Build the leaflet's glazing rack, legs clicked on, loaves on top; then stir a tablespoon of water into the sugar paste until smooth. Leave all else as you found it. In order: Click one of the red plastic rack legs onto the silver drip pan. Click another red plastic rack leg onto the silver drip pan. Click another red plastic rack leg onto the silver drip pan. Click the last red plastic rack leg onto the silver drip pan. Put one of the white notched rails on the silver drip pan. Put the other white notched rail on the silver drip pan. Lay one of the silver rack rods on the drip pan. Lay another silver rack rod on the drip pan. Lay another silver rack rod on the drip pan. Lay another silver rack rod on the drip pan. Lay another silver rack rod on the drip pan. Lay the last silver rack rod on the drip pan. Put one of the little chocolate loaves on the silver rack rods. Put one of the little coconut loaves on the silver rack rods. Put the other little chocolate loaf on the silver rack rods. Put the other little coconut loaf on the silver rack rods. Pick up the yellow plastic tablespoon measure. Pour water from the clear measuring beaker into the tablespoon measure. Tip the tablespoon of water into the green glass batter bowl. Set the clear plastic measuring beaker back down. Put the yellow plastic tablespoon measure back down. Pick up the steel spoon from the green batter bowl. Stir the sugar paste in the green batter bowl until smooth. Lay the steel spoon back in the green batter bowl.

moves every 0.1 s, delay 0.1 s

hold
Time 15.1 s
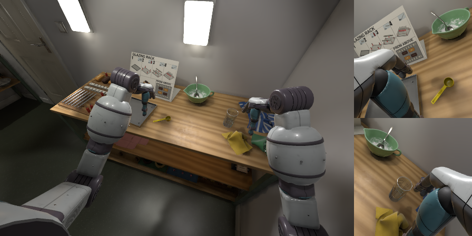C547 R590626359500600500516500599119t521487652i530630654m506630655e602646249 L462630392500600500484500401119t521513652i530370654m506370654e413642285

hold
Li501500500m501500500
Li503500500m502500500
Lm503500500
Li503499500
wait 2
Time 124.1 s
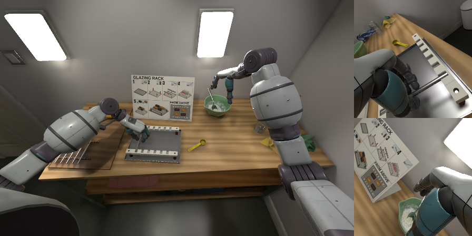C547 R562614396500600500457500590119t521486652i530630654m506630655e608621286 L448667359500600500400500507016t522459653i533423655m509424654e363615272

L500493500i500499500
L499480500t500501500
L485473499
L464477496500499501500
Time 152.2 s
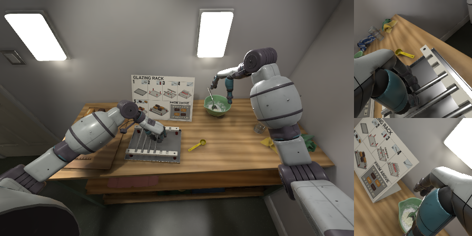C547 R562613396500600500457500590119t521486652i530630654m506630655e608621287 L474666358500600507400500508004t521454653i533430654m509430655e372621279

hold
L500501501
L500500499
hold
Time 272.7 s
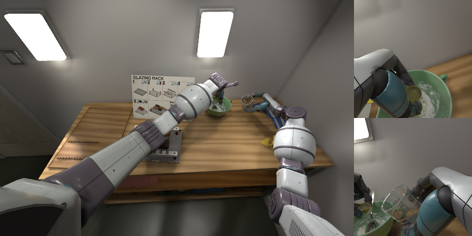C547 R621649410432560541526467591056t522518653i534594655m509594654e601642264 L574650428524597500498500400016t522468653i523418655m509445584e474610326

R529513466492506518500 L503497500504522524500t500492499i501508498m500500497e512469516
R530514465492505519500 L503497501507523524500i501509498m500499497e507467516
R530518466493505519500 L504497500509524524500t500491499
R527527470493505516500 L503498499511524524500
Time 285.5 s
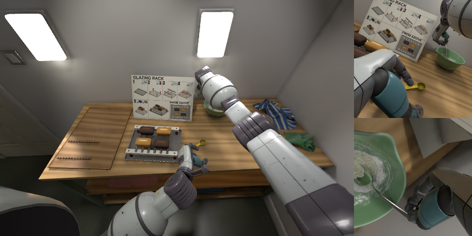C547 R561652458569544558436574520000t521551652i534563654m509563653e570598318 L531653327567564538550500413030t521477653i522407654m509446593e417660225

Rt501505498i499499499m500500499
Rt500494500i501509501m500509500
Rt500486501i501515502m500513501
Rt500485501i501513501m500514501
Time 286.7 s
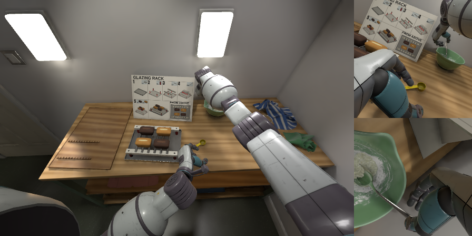C547 R561652458569544558436574520023t522536653i533580655m509580654e570598318 L531653327567564538550500413030t521477653i522407654m509446593e417660225

R505502501501504497500
R504502502501504497500
R504503502502504498500
R503502502502504498500
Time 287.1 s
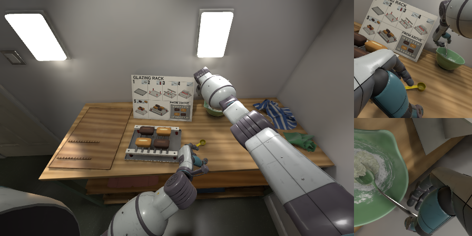C547 R564653458573541554439576524023t522536653i533580655m509580654e568597319 L531653327566564538550500413030t521477653i522407654m509446593e417660225

R504502501501503498500
R503502501501503498500
hold
hold
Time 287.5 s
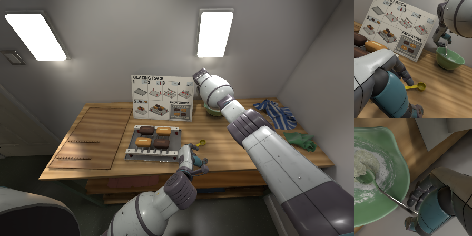C547 R565654459577538551443577529023t522536653i533580655m509580654e566595320 L531653327566564538550500413030t521477653i522407654m509446593e417660225

hold
hold
Rt500502500i500498500m500499500
Rt500505500i500495500m500495500
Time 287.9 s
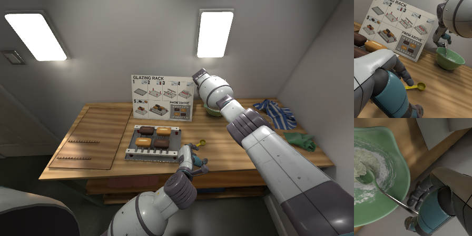C547 R565654459577537551443577530023t522536653i533580655m509580654e565595320 L531653327567564538550500413030t521477653i522407654m509446593e417660225

Ri500495500
Rt500505500i500494500m500495500
Rt500504500i500494500m500495500
Rt500504500i500494500m500495500
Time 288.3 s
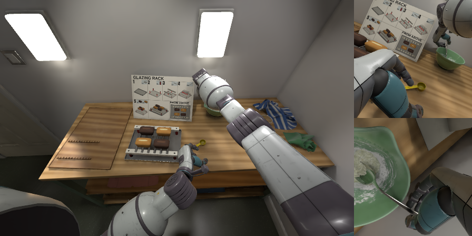C547 R565654459577537551443577530013t522541653i534574655m509575655e565595320 L531653327567564538550500413030t521477653i522407654m509446593e417660225

Rt499504500i500494500m500495500
Rt499504500i500494500m500495500
Rt500504500m500495500
Rt500505500i500498499m500495500
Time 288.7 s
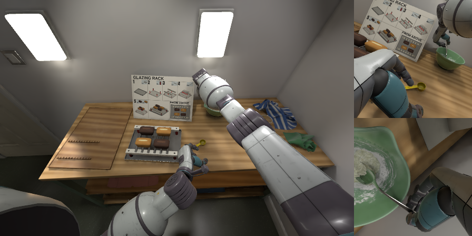C547 R565654459577537551443577530001t521546653i534567655m509568655e565595320 L531653327567564538550500413030t521477653i522407654m509446593e417660225

Rt501511496i498493497m499496497
Rt503524490i497487495m499491494
Rt505535483i496482492m498486491
Rt505533484i496482492
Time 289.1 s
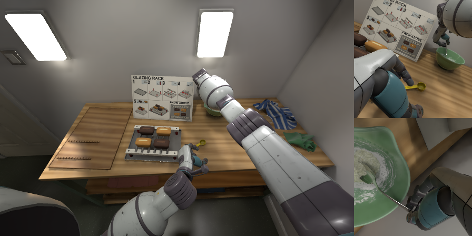C547 R565654459577537551443577530000t521548653i534565655m509566653e565595320 L531653327567564538550500413030t521477653i522407654m509446593e417660225

Ri495482492m499485493
Rm500485492
hold
hold
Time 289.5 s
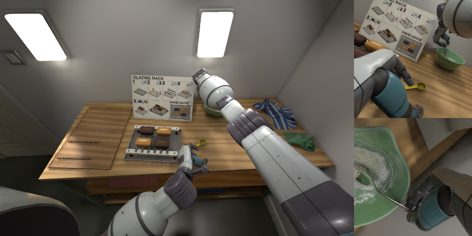C547 R565654459577537551443577530000t522549652i535564655m510566654e565595320 L531653327567564538550500413030t521477653i522407654m509446593e417660225

hold
hold
hold
hold
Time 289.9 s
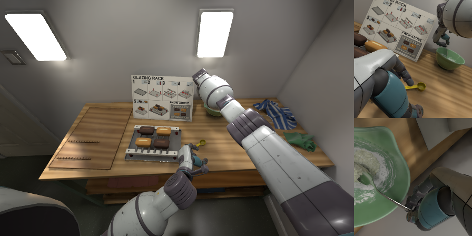C547 R565654459577537551443577530000t522549652i536565655m511566654e565595320 L531653327567564538550500413030t521477653i522407654m509446593e417660225

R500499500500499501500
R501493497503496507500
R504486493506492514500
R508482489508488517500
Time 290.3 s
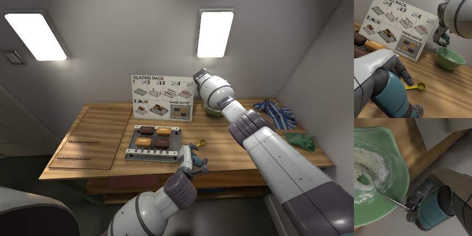C547 R565653459575539554440574529000t522549652i536565655m511566654e569598318 L531653327567564538550500413030t521477653i522407654m509446593e417660224

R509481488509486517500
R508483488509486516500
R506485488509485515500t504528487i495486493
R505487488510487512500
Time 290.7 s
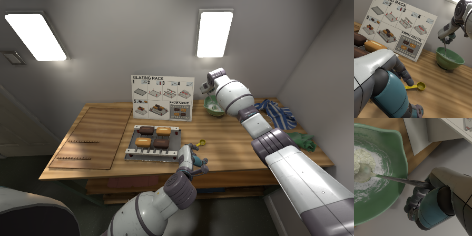C547 R566645454550548572417552523000t522554651i535561654m510563652e594610304 L531653327567564538550500413030t521477653i522407654m509446593e416660225

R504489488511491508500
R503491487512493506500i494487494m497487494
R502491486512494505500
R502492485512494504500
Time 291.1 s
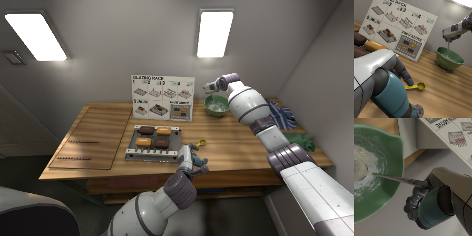C547 R567640449535541584409538519000t522554651i534562654m511563653e604617293 L531653327567564538550500413030t521477653i522407654m509446593e416660225

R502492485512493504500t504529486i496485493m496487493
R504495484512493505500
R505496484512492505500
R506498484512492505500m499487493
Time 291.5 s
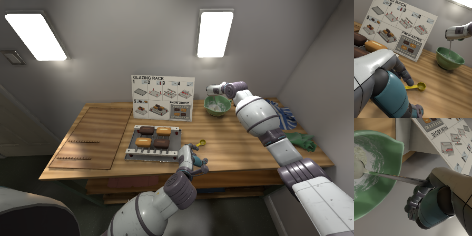C547 R568636443525529593406529516000t522555651i534562654m508563653e613622283 L531653327567564538550500413030t521477653i522407654m509446593e416660225

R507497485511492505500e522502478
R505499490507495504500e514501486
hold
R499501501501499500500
